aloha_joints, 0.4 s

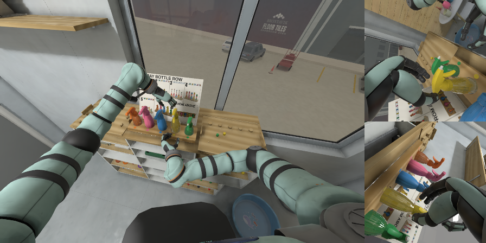R joints 48 22 -83 109 0 -106 52, 445 -5 140, 83 -47 -31, 52 85 11, 30, tips 12 18 105, 20 60 105, 5 60 105. L joints 65 20 -27 67 108 -102 -44, 562 16 246, 33 -12 -94, 35 94 1, 33, tips 12 -16 104, 17 -62 105, 3 -62 105. Torso joints 343. Base. Head -6 45. Camera 94 -8 633, 68 -7 -73, -10 -99 0
[1.130, 0.343, -0.468, 1.176, 1.881, -1.779, -0.766, 0.42, 0.012, -0.016, 0.104, 0.017, -0.062, 0.105, 0.003, -0.062, 0.105, 0.843, 0.381, -1.443, 1.896, 0.007, -1.853, 0.903, 0.37, 0.012, 0.018, 0.105, 0.020, 0.060, 0.105, 0.005, 0.060, 0.105, 0.343, 0.000, 0.000, 0.000, -0.104, 0.783]

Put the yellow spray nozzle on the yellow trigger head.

[1.111, 0.295, -0.494, 1.195, 1.822, -1.729, -0.754, 0.41, 0.012, -0.015, 0.104, 0.017, -0.062, 0.105, 0.003, -0.063, 0.105, 0.594, 0.574, -1.291, 2.103, 0.028, -1.901, 1.119, 0.37, 0.012, 0.018, 0.105, 0.020, 0.060, 0.105, 0.005, 0.061, 0.105, 0.343, 0.000, 0.000, 0.000, -0.106, 0.784]
